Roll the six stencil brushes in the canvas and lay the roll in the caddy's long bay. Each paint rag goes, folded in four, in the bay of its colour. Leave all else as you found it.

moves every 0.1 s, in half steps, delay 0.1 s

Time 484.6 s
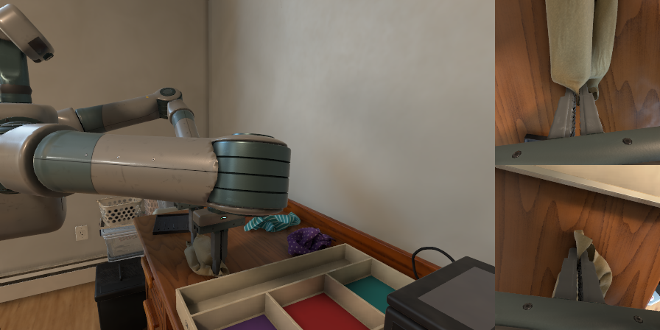C510 R482603425498600503416500446004e501518342 L460603465501600499415500447007e422491528

hold
L500500500500500500497
hold
hold
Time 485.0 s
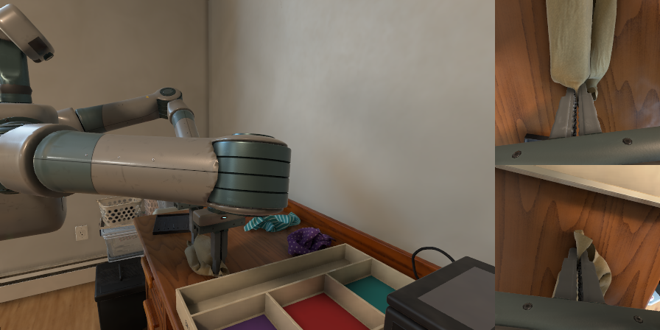C510 R482603425498600503416500446004e501518342 L460603465500600499415500447004e422491528

L497500501
hold
L497500501500500500509
hold
hold
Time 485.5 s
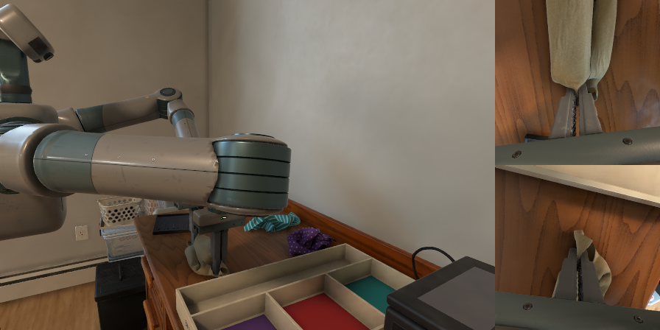C510 R482603425498600503416500446004e501518342 L460603465500600499415500447005e422491528

hold
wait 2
L497500501500500500490
hold
hold
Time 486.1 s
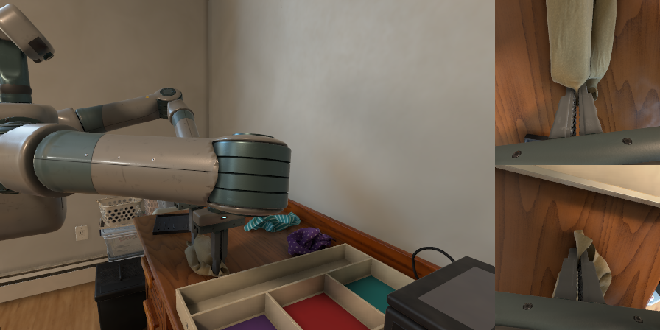C510 R482603425498600503416500446004e501518342 L460603465500600499415499447004e422491528

hold
hold
hold
hold
hold
